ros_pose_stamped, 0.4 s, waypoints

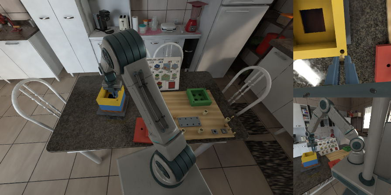R 559 155 227, -1 0 -100, -41 -91 0, 8. Base. Camera -4 125 838, 60 -21 -77, -33 -95 0
pose: {position: {x: 0.5594, y: 0.1554, z: 0.2267}, orientation: {x: 0.978, y: -0.208, z: -0.003, w: 0.002}}
gripper: {position: 0.0085}
base: {forward: 0.0000, left: 0.0000, turn_left: 0.000}

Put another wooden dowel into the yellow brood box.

pose: {position: {x: 0.5592, y: 0.1552, z: 0.2053}, orientation: {x: 0.978, y: -0.208, z: -0.003, w: 0.005}}
gripper: {position: 0.0000}
